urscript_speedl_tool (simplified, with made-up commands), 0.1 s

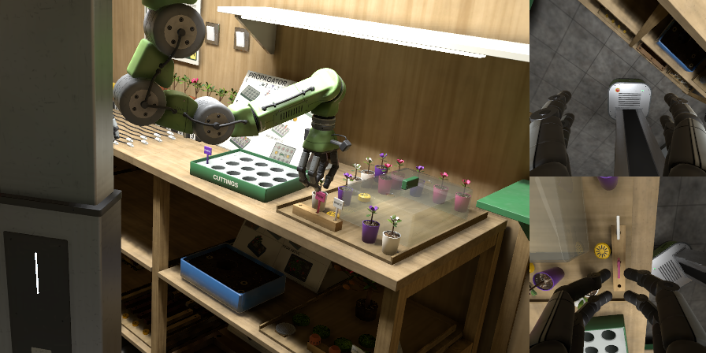R 175 521 1458, 0 100 0, -71 0 -70, 18, tips 18 -17 146, 18 17 147, -18 16 146, -18 -16 146. L -465 485 1642, 0 100 0, 99 0 -16, 126, tips 18 74 147, 18 -74 147, -18 -74 147, -18 74 147. Base. Camera 1473, 3 33 94, 100 -8 0

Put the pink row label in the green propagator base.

right: speedl(in_tool([-0.001, 0.005, 0.018, -0.07, -0.06, 0.00]), a=5)
right: rq_move(219)
right: set_thumb([0.000, 0.000, 0.000])
right: set_index([0.000, 0.000, 0.000])
right: set_middle([0.000, 0.000, 0.000])
right: set_ring([0.000, 0.000, 0.000])
left: speedl(in_tool([0.000, 0.000, 0.000, 0.00, 0.00, 0.00]), a=5)
left: rq_move(0)
left: set_thumb([0.000, 0.000, 0.000])
left: set_index([0.000, 0.000, 0.000])
left: set_middle([0.000, 0.000, 0.000])
left: set_ring([0.000, 0.000, 0.000])
set_base([0.000, 0.000, 0.00])
